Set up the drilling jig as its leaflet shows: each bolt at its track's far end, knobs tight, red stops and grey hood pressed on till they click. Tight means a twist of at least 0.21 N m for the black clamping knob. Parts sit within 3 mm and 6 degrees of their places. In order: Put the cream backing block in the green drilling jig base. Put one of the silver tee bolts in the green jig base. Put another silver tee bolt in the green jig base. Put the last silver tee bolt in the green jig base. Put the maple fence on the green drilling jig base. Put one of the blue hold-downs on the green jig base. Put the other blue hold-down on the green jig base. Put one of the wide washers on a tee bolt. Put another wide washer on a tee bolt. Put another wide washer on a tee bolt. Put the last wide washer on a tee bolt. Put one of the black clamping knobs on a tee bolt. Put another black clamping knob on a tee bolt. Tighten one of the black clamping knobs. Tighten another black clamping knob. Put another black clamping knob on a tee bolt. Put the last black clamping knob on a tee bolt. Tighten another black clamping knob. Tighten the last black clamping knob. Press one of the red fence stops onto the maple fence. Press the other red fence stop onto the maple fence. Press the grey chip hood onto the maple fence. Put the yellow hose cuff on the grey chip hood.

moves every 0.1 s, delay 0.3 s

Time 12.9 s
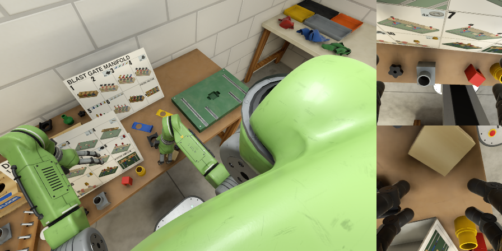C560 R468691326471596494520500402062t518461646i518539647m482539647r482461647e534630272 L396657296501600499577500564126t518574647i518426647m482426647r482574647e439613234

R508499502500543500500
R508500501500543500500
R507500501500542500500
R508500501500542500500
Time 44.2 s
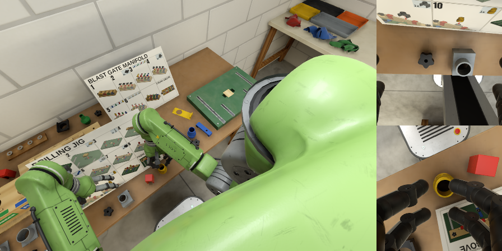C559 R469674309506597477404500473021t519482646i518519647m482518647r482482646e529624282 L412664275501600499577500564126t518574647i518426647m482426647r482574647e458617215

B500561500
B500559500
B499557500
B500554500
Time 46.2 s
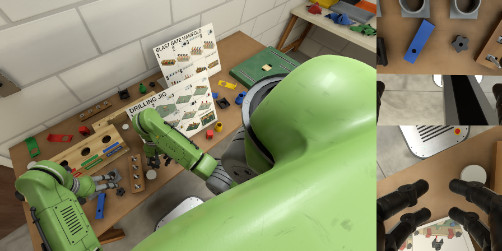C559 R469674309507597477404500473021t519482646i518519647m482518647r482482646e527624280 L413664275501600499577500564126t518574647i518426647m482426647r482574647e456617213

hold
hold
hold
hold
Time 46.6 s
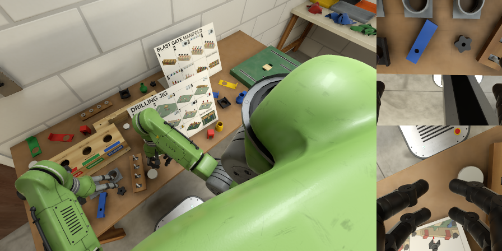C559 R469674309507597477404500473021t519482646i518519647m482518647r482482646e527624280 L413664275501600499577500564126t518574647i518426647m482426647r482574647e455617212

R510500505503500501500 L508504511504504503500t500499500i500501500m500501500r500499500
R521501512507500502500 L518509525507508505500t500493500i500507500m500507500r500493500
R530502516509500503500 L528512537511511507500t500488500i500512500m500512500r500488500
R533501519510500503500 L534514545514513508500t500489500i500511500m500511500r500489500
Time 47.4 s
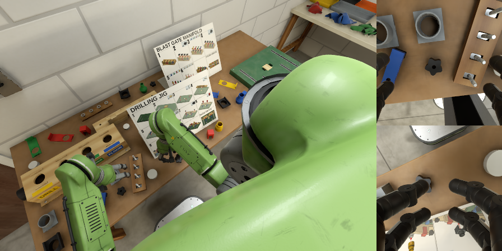C559 R482675318501600492404499473021t519482646i518519647m482518647r482482646e536625271 L425670296490598518588500547104t518560647i518440647m482440647r482560647e454625211

R506500503502500500500 L516515525511508502500t500493500i500511500m500511500r500489500
L509514514507504501500t500492500i500511500m500511500r500489500
L504509505t500491500i500511500m500511500r500489500
R500500499 L502504501t500491500i500512500m500512500r500488500
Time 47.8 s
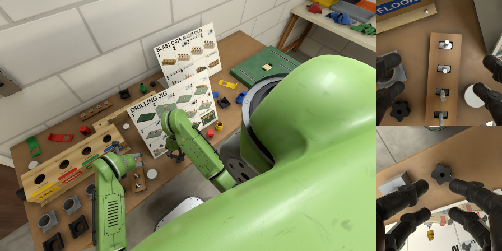C559 R488676321500600498404499472021t519482646i518519647m482518647r482482646e539626268 L435675311487592536595500533086t518554647i518452647m482452647r482548647e453630211

Lt500491500i500512500m500512500r500488500
Lt500492500i500512500m500512500r500488500
Lt500489500i500513500m500513500r500487500
Lt500488500i500506500m500506500r500494500
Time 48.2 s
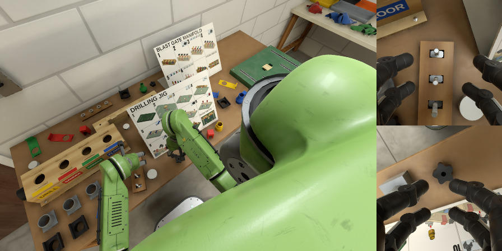C559 R488676321500600499404499473021t519482646i518519647m482518647r482482646e539626267 L436679313487591540595500531058t518541647i518468647m482468647r482532647e453631211

Lt500487500i500506500m500506500r500494500
Lt500487500
R500500500 L499500499t500493498i500514496m500514496r500486496
R500501500 Lt500498500i500502500m500502500r500498500
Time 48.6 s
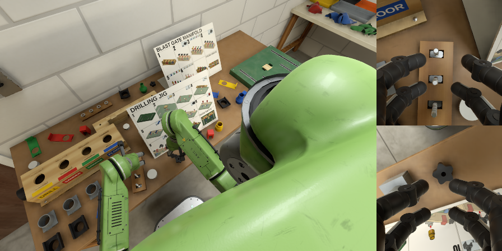C559 R488676321500600499404499473021t519482646i518519647m482518647r482482646e539626267 L436679313488591540595499531033t518527647i518478647m482478647r482522647e453631210

Lt500498500
L500500500
hold
Li500499500m500499500r500501500
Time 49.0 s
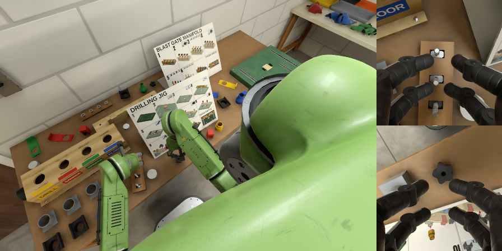C559 R488676322500600499404499473021t519482646i518519647m482518647r482482646e539626267 L436679313488591540595499531019t518520646i518485646m482485646r482515646e453631210

L499504500500501500500
L496513502
L495519502
L497519500
L500516499
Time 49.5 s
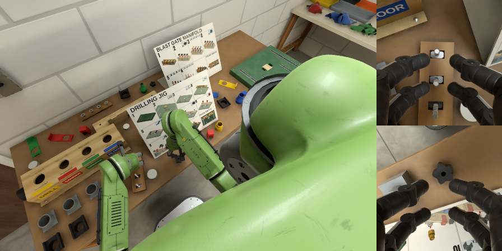C559 R488676322500600499404499473021t519482646i518519647m482518647r482482646e539626267 L436680314488591540595499530020t518518647i518482647m482482647r482518647e453632211

L501511499
R500500499 L501507499
hold
hold
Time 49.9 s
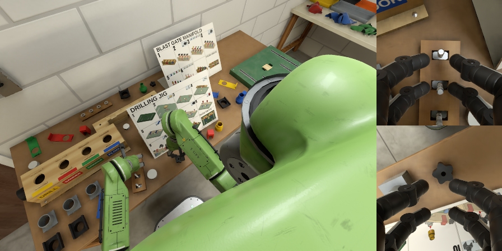C560 R488676322500600499404499473021t519482646i518519647m482518647r482482646e539626267 L434687314488591540595499530020t518518647i518482647m482482647r482518647e453633211

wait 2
L501500498t500497500i500503500m500503500r500497500
Lt500495500i500506500m500506500r500494500
Lt500495500
Lt500495500i500506500m500506500r500494500
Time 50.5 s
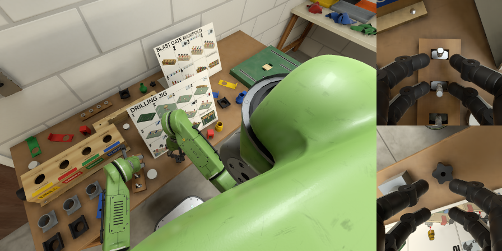C559 R488676322500600499404499473021t519482646i518519647m482518647r482482646e539626267 L435689314488591540595499530020t518518647i518482647m482482647r482518647e453633211

Lt500495500i500506500m500506500r500494500
Lt500495500i500506500m500506500r500494500
Lt500495500i500506500m500501500r500499500
Lt500495500i500505500m500501499
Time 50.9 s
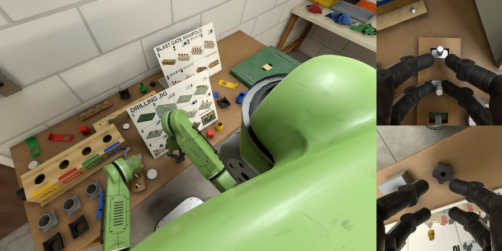C559 R488676322500600499404499473021t519482646i518519647m482518647r482482646e539626267 L435689314488591540595499530007t518512647i518488647m482488647r482512647e453633211

Lt500498499i500504498m500507497r500493497
Lt500495497i500509495m500513495r500487495
Lt500493495i500513493m500516493r500483493
Lr500484493
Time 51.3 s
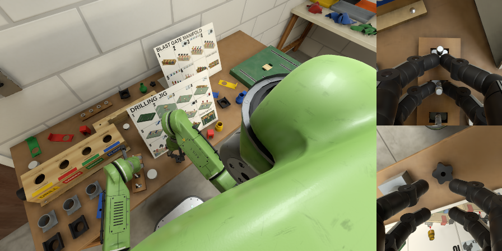C559 R488676322500600499404499473021t519482646i518519647m482518647r482482646e539626267 L435689314488591540595499530000t518507647i518493648m482489647r482511648e453633211

hold
L500498499t500493497
L500493499
L500486499
L501476500
L500468499500499500500
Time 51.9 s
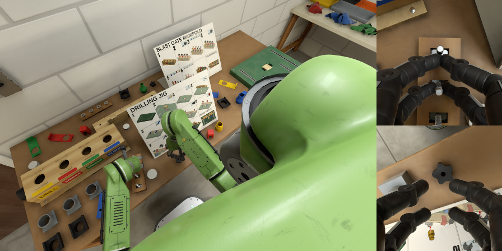C560 R488676322500600499404499473021t519482646i518519647m482518647r482482646e539626267 L435689314488591540595499530000t518507646i518495646m482491647r482509647e453633210

L496462493500493500500
R498499498 L491463485500484500500
R488499493497500499500 L484473476500472500500
R475500487494500498500 L479486469499462500500
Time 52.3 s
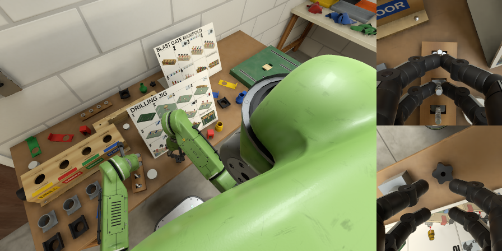C560 R488676322500600499404499473021t519482646i518519647m482518647r482482646e539626267 L435680314488591540595499530000t518507646i518495646m482491647r482509647e453632211

R461500480490500497500 L476493465499457500500
R452500476488500497500 L475495466499456500500
R448500473486500497500 L474495465499456501500
R447500471486500497500 L474494465499456501500
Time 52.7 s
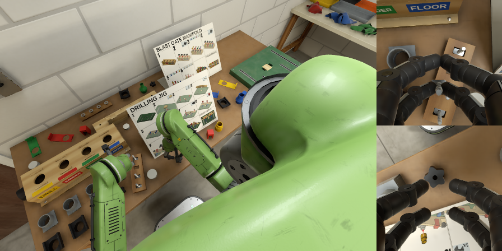C559 R481676318502600493404500473021t519482646i518519647m482518647r482482646e533626274 L426668303472591531573499568000t518506646i518495646m482491647r482509647e453629206

R448499471486500497500 L474494465499455501500
R451499471486500498500 L474495466499456500500
R456499475487500498500e462495516 L473495466499456500500
R463500479490500499500 L474494467499458501500
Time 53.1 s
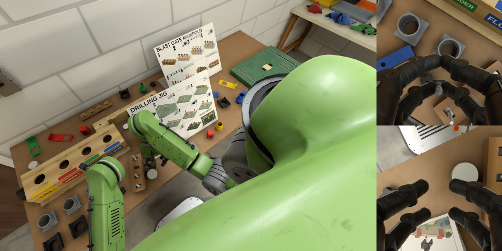C560 R459676306508596475404501472021t519482646i518519647m482518647r482482646e517625285 L415666287459591509519499598000t518506646i518495646m482491647r482509647e454627207

R475504487493500500500 L478494472499463501500
R487508494 L484495477499470501500
R495506497498501501500 L490496484499480501500
L495498489499488500500
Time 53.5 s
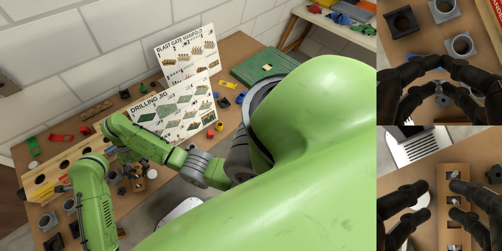C560 R442676295513590459404501472021t519482646i518519647m482518647r482482646e503625290 L404664273462591484459499591000t518506646i518495646m482491647r482509647e454625212

L499499494499494500500
R501500500 L500499498
hold
hold
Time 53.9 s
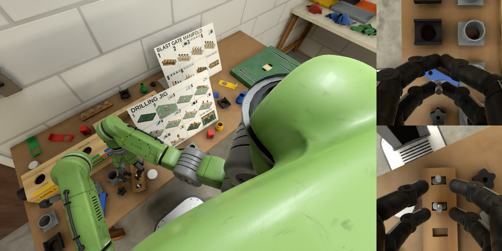C560 R440678294512589457404500473021t519482646i518519647m482518647r482482646e502626290 L400663266468591474437500577000t518506646i518495646m482491647r482509647e454623214

R501508500500499500500
R502516499
R502519499
R501517499
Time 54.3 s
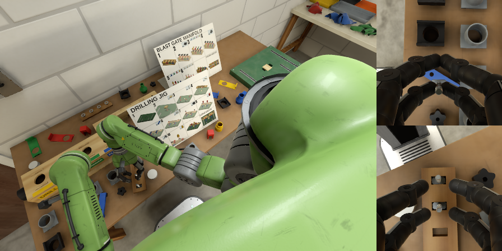C560 R440679295512589457404500473021t519482646i518519647m482518647r482482646e502626290 L399663266467591473436500577000t518506646i518495646m482491647r482509647e453623214

R501513499
R501508499
R501503500
hold
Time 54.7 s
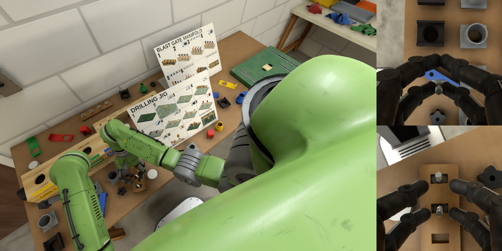C560 R440687294513589457404500472021t519482646i518519647m482518647r482482646e502629290 L399663266467591473436500577000t518506646i518495646m482491647r482509647e453623214

hold
hold
hold
hold
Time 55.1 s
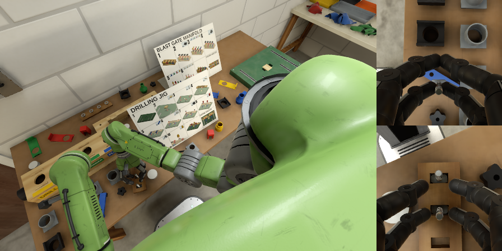C560 R440688294512589457404500472021t519482646i518519647m482518647r482482646e502629290 L399663266467591473436500577000t518506646i518495646m482491647r482509647e453623214

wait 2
Rt500502500i500497500m500497500r500502500
Rt500504500i500495500m500495500r500505500
Rt500504500i500495500m500495500
Rt500504500i500494500m500495500r500505500
Rt500504500i500494500m500495500r500505500
Rt500504500i500494500m500495500r500505500
Rt500504500i500494500m500494500r500505500
